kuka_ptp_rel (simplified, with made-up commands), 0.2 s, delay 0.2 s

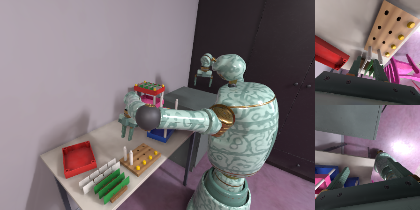R joints 146 77 -105 116 -124 141 -124, 398 -384 303, 0 1 -100, -94 -34 0, 110. L joints 127 57 -120 101 -126 110 -79, 514 387 156, -3 28 -96, -99 -10 0, 36. Torso joints 227. Base. Camera -13 863 679, 52 -75 -42, -81 -58 4

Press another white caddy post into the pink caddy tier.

R: PTP_REL {A1 0.04, A2 0.00, A3 0.03, A4 0.08, A5 0.01, A6 0.05, A7 0.05}
L: PTP_REL {A1 -0.33, A2 1.54, A3 -0.10, A4 0.35, A5 -0.30, A6 -0.84, A7 0.16}
